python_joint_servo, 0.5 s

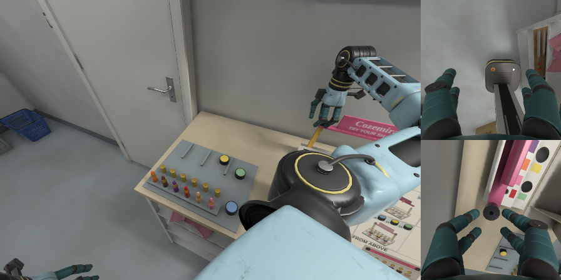R joints 86 128 -81 79 -88 95 9, 108 -716 220, 0 0 -100, -54 84 0, 36, tips 18 -26 132, 19 26 131, -19 25 131, -19 -25 131. L joints 49 47 -67 119 -118 95 -24, 383 149 62, 0 0 -100, 0 -100 0, 112, tips 19 66 131, 19 -66 131, -19 -66 131, -19 66 131. Torso joints 758. Base. Head -50 45. Camera 104 -65 611, 45 -55 -70, -77 -64 0
right.servo_j([1.498, 2.229, -1.422, 1.384, -1.542, 1.665, 0.156])
right.gripper.move(0.036)
right.move_thumb(0.018, -0.026, 0.132)
right.move_index(0.019, 0.026, 0.131)
right.move_middle(-0.019, 0.025, 0.131)
right.move_ring(-0.019, -0.025, 0.131)
left.servo_j([0.854, 0.812, -1.171, 2.078, -2.057, 1.663, -0.426])
left.gripper.move(0.112)
left.move_thumb(0.019, 0.066, 0.131)
left.move_index(0.019, -0.066, 0.131)
left.move_middle(-0.019, -0.066, 0.131)
left.move_ring(-0.019, 0.066, 0.131)
torso.move(0.758)
base.move(0.000, 0.000, 0.000)
head.move(-0.880, 0.778)

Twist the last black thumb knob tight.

right.servo_j([1.508, 2.288, -1.434, 1.439, -1.539, 1.664, -0.788])
right.move_middle(-0.019, 0.025, 0.130)
right.move_ring(-0.019, -0.026, 0.131)
left.servo_j([0.852, 0.811, -1.172, 2.077, -2.059, 1.661, -0.427])
